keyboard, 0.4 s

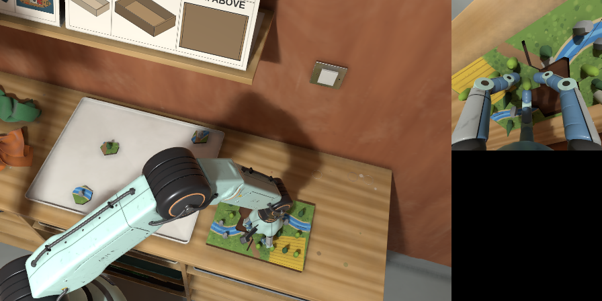R 157 1162 422, -1 100 0, -26 0 97, 27, tips 0 -22 146, 19 11 146, -19 11 146. Base. Camera 1200, 4 85 52, 100 -4 0

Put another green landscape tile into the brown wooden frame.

> r19 w1 z3
